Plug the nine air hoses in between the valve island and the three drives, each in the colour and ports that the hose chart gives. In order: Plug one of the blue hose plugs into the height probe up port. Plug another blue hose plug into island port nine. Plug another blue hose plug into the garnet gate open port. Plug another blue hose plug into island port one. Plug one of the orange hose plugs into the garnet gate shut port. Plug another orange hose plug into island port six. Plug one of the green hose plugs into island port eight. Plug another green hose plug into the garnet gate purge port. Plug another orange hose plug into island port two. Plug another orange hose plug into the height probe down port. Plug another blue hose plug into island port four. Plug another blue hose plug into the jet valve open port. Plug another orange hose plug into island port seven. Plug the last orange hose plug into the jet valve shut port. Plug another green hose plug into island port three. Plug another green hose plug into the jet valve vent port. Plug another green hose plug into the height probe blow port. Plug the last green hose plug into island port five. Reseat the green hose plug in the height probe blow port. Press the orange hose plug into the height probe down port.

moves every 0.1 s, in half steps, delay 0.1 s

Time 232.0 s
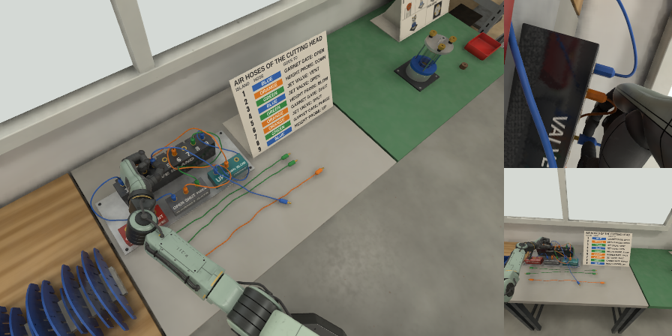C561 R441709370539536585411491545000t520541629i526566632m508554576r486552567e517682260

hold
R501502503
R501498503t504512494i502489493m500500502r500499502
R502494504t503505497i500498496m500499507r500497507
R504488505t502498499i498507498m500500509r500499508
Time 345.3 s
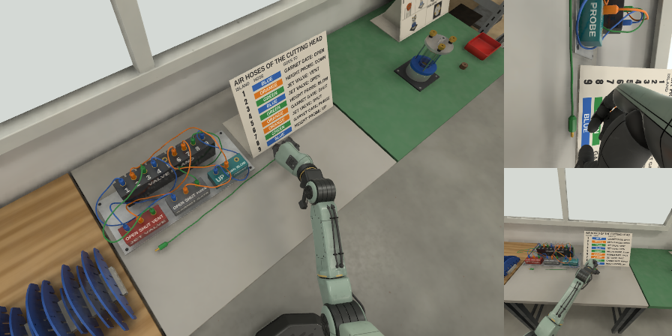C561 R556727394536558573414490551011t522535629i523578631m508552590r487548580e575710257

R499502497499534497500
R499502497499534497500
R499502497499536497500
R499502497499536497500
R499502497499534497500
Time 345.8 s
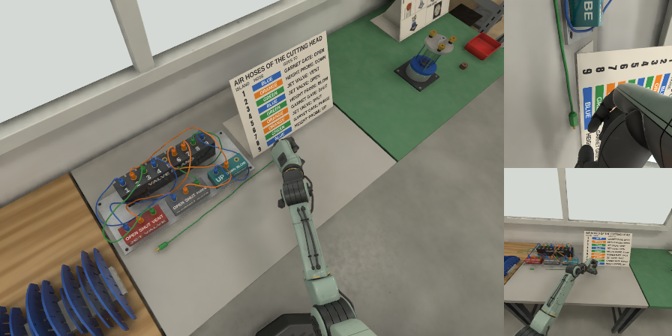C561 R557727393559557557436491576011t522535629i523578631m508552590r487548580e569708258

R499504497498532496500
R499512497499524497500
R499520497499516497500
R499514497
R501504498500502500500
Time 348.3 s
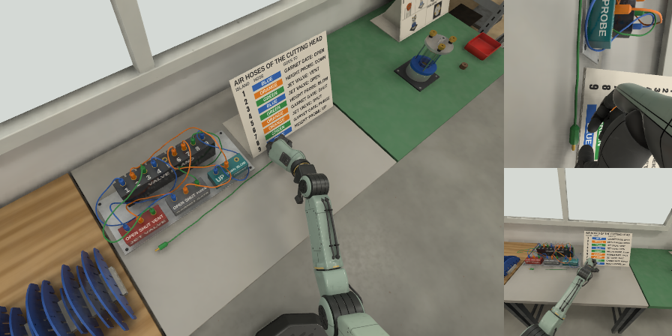C561 R550730400531556577409493542011t522535629i523578631m508552590r487548580e575707262

hold
R499502502
R499516502
R499528502502502501500
R499530502
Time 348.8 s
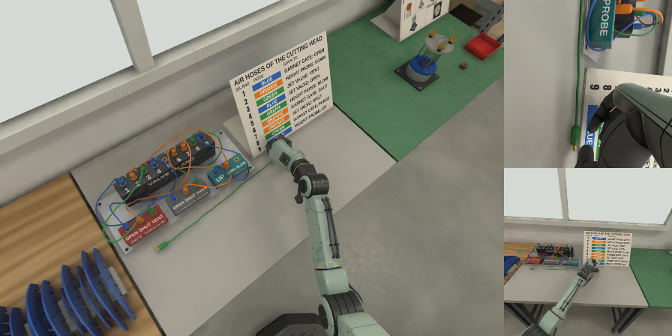C561 R550732400531556577410493542011t522535629i523578631m508552590r487548580e574707262

R500524500500500500500
R500512500
hold
R500508500t503499501
hold
Rt503500501i500498500
Rt502504501i500495500
hold
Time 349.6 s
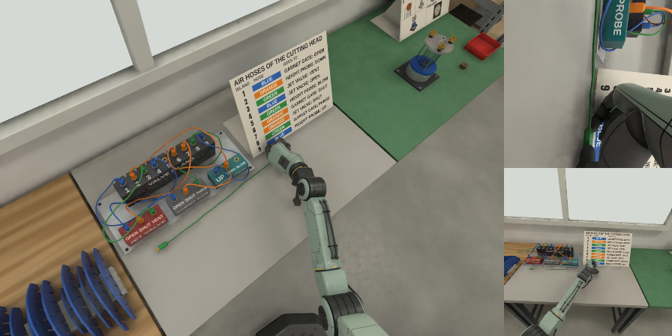C561 R550736401531556577410492543010t520536628i523578631m508552590r487548580e574707262

Ri501495500
R499510502i501495500
Ri501495500
Rt502502500i501495500
Ri501494500
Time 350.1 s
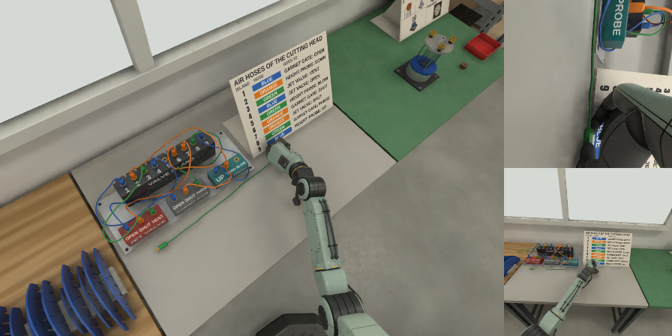C561 R550736401531556577410492542004t521539629i524573631m508552589r487548580e574707262

Rt501499500i500499499
Rt501502499i500497498m500500499r500500499
Rt502505498i501495497m500500496r500500496
R501512498t502506497i502493496
Ri501493497m500500496r500500496
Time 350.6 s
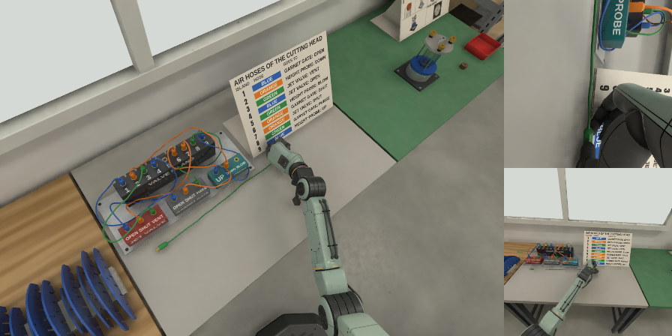C561 R550736401531556577410492543002t521540628i524571630m508552588r487548579e574707262

Rt502506498i501493498m500500496r500500497
Rm500500496r500500497
R501510498m500500496r500500497
R501510498t502506498i501493498m500500496r500501497
hold
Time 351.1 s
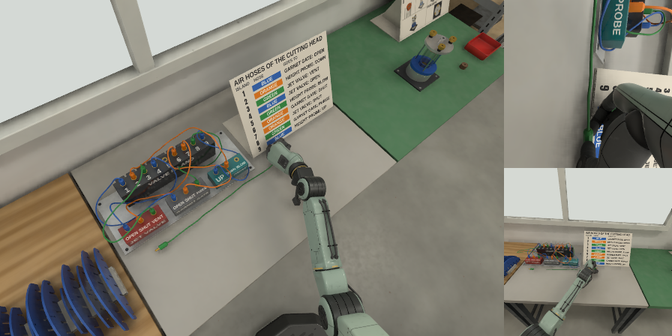C561 R550736401531556577410492543001t521541628i524569630m508552582r487548573e574707262

Rt502507497m500500496r500501497
hold
hold
R501504498m500502499r500501498
R501498498
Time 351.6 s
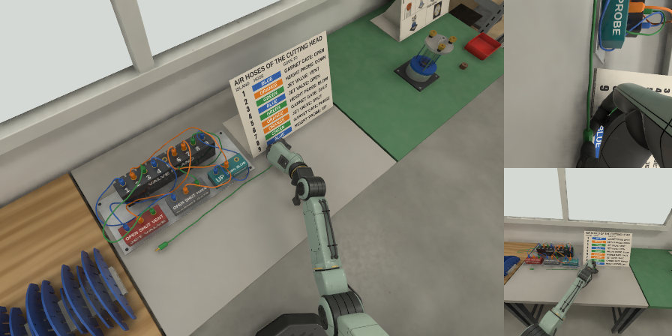C561 R550736401531556577410492543001t521541628i524569630m508552577r487549569e574707262

R500490500
R500478500t501507497i501495498r500502499
R500466500t501504498i501497499
R501466498t501504499m500500501r500501501
R501478498r500499502
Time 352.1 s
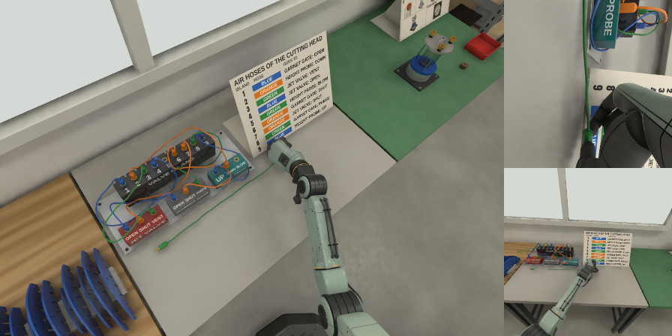C561 R550731401531556577410492542002t521541628i525569630m508554576r486552567e574707262

Ri500497499m500499502
Rt501504498
hold
R497502498
R488508489500504500500
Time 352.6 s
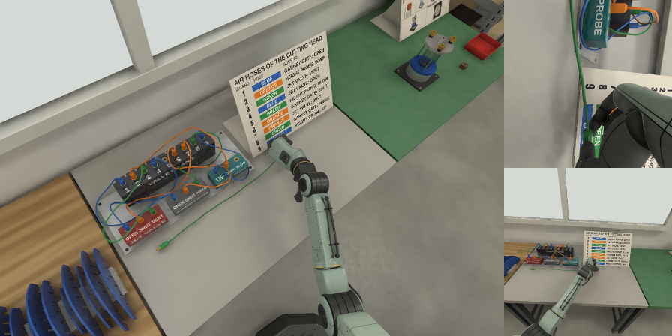C561 R550729401531556577410492543002t522540629i524569631m508553578r487551569e574707263

R479514481500506500500
R475516476500506500500
R477516477500506500500
R487518484
R496518495
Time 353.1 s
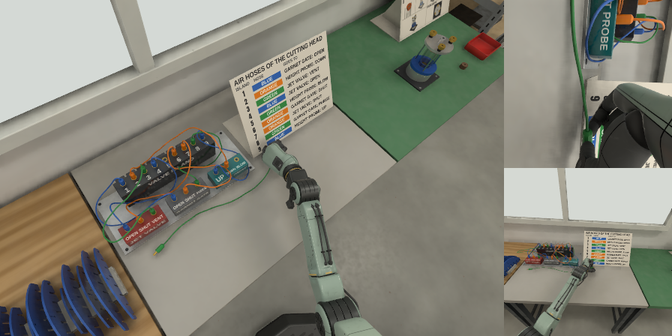C561 R545732396535556575412492547002t522540629i524569631m508553578r487551569e572709258

R500512500
hold
hold
Rt500503498i500498499r500500501
R500498500t500501500i500499500
R500496500t500499500i500501500r500500499
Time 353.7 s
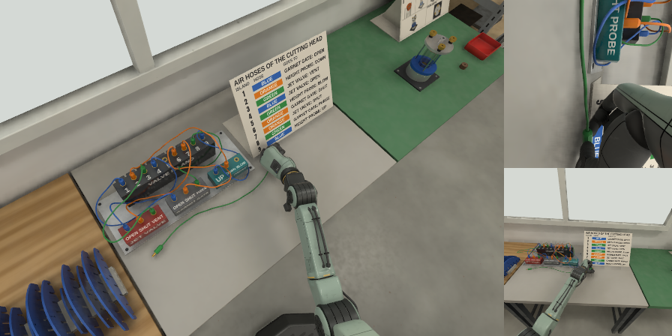C561 R545735395535556575412492547002t522540629i524569631m508553578r487551569e572709257

R500492500r500500499
R500484500t500499500i500501500
R500478500500502500500t500499500i500501500
R500484500500508500500t500497500i499503500
R500492500500512500500t500494500i499508500m500499503r500499503
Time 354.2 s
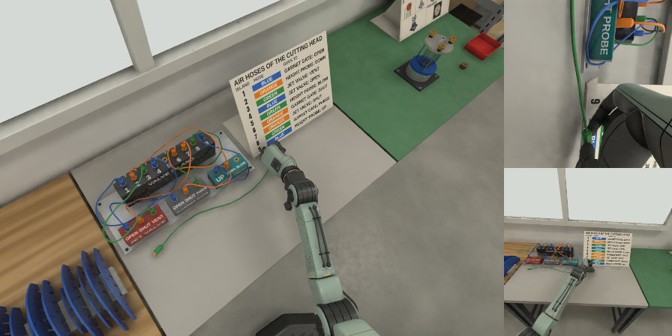C561 R545731395535556575412492547004t521539629i524571631m508553578r487551569e572709258

Rt501496500m500499507r500499506
Rm500499508r500499506
Rm500500507r500499507
Rt500501500m500500505r500499505
R500502500t500502500i500498500r500499504
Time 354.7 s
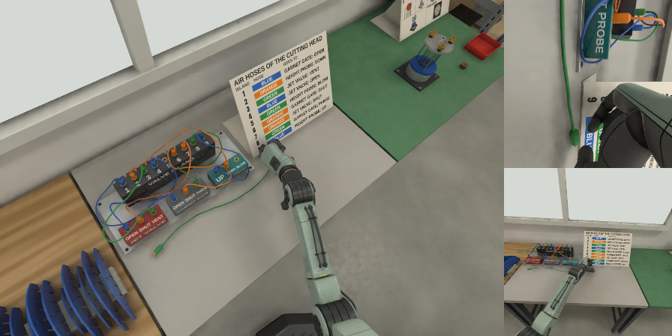C561 R545730395539556573415492552012t522534629i523578631m508552586r487549575e571709258

R498514499t500502499i500497499
R499526497500496500500t501504498i501495498m500500498r500500499
R499528497t500499500i500499500m500501501r500500501
R498522499t500501499i500498499m500501500r500500499
R498512499t500499501i500502501m500500502r500500501
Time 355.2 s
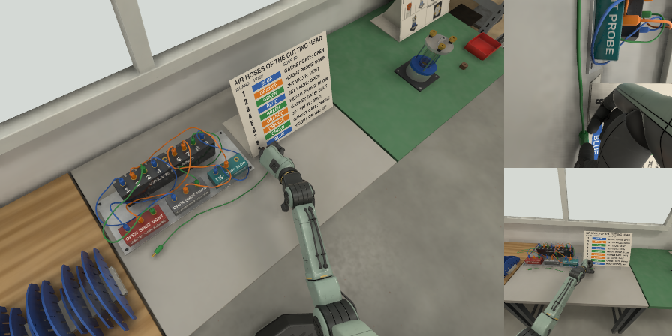C561 R545735395538556573414492551007t523537628i524575630m508552588r487548579e571709257

R498506499
R500504500500500500500
hold
Rt501501501i500498500
Rt501504501i500495500
R500506500i500495500
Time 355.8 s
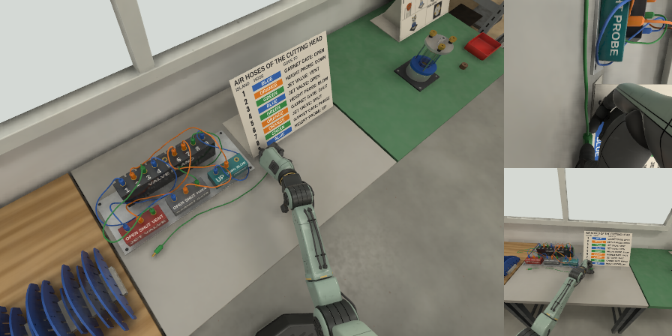C561 R544736395538556574414492551008t521537628i524576631m508552590r487548579e571709257

Ri500495500
Ri500495500
Ri501495500
Rt501498500i500499499
Rt502502499i501497498m500500498r500500499
Rt502505497i501495496m500499496r500500496
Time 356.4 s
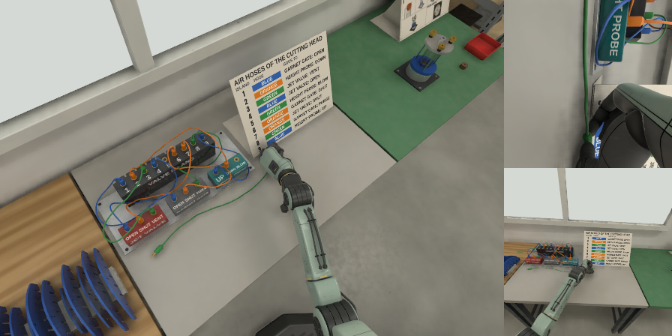C561 R544736395538556574414492550002t521539629i524570631m508552590r487548579e571709257

Rt502506497i501493496
Ri501494497m500500496r500500496
Rt501506498i501493498m500500496r500500497
Rm500500496r500500497
R501508498m500500496r500501497
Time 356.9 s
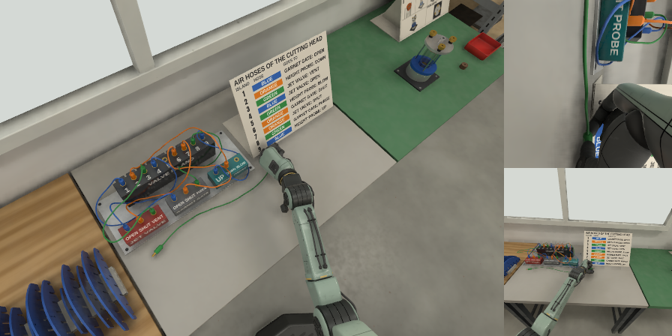C561 R544736395538556574414492550001t522541628i524569630m508552583r487549574e571709257

hold
R501506498t501507498m500500496r500501497
R501502498
R501496498i501492497m500501497r500501497
R501486498
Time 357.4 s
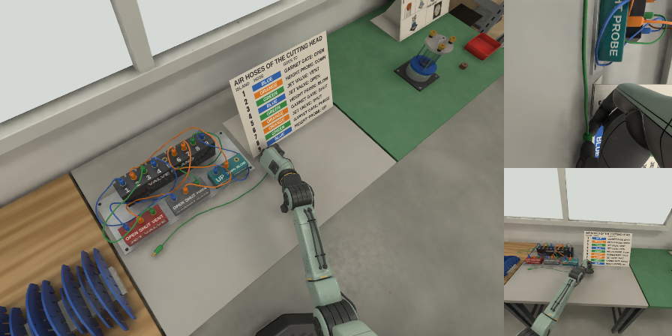C561 R544736394538556574414492551000t522541628i524569631m508552578r487550570e571709257

R500476500t501505498i501495497m500502498r500501498
R500468500t501503499i501497498r500501499
R499464502m500501500r500501501
R499476502m500500502
Rr500500502
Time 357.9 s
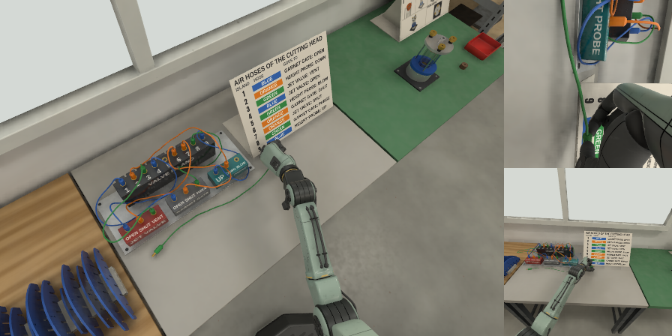C561 R544728395538556574414492550002t522540629i525569631m508554576r487551568e571709257

hold
hold
R498476499498502503500i500496498
R494454498494504508500t500504498r500500499
R488448497489508517500i501495498m500500499
R480452494483512525500i501496498
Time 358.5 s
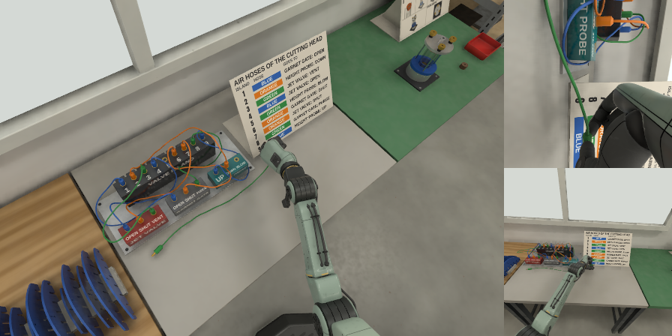C561 R544723394537558572415490552002t522540629i524569631m508554578r487551570e571708259

R476458496481514528500
R477462499481516528500
R478466497481516528500
R477468494482514527500
R477470494482514527500
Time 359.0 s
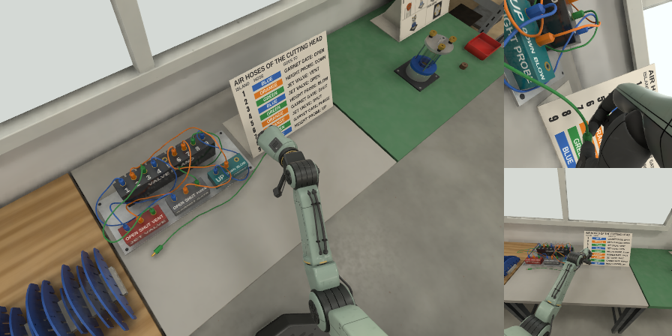C561 R537713392528578556427480565001t521540628i525569631m508554577r487551569e568703267

R477472494481514528500
R479474495481514528500
R479476495481514528500
R479478495483514529500
R478478497483514529500
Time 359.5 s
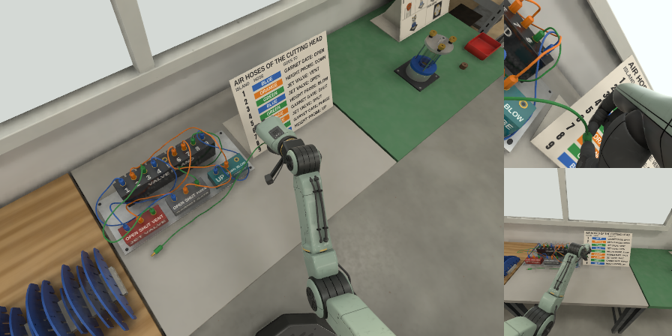C561 R530706390512592538443475578001t521540628i525569631m508554577r487551569e566698274

R475482495481514528500
R473486494481514528500
R470492494482514527500
R468498493482514527500t501505498
R467502492483514529500t501504498
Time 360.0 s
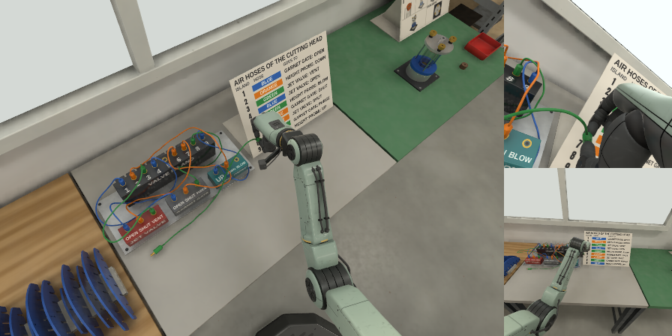C561 R522702388490597521462477589001t521540628i525569631m508554577r487551569e564695278

R467506492483514529500t501505498i500495497m500500499r500500499
R467510492481512528500t501506498i501494497
R466514494483512529500t501504499i501496498
R467520492483514529500
R471530490481514528500t501504498
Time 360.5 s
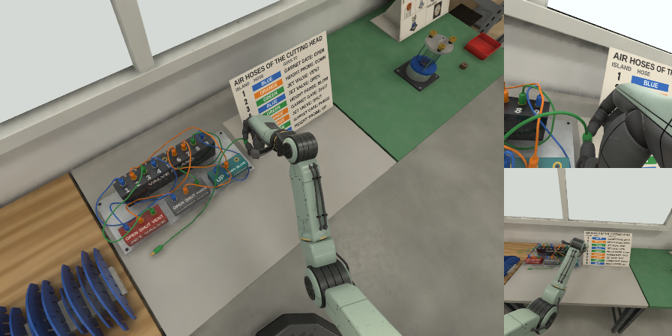C561 R511704385465593507479485597001t522541628i525569631m508554576r487551568e564694279

R480540494482514527500
R488548497485514526500
R494550498490510518500
R498544499494504508500
R501526498
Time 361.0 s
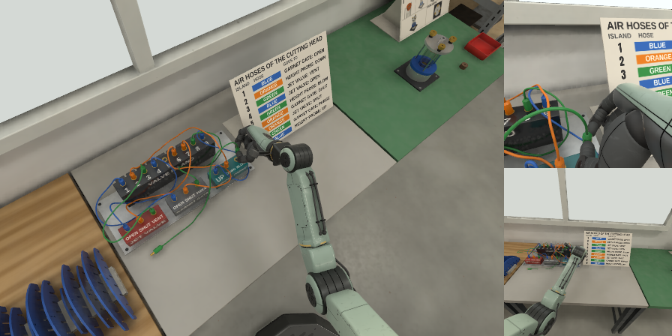C561 R505715383445583499493497600001t522541628i525569631m508554576r487551568e565697275

hold
Rm500500501
hold
R498500499t501505498i501495497
R498508499502500501500t501506498i501494497
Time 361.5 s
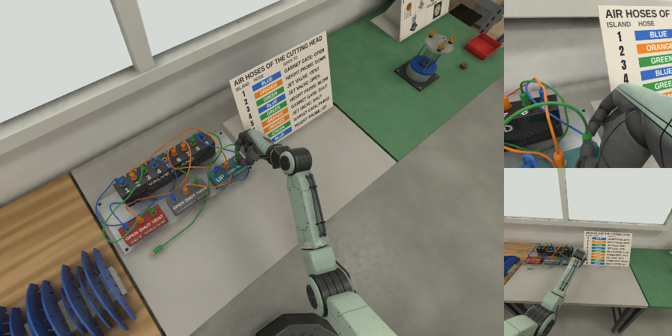C561 R505718383444583498494498600001t522541628i525569631m508554577r487551568e566698274

R498514499503500502500m500500499
R499514497
R501512498
R500512500
R500512500
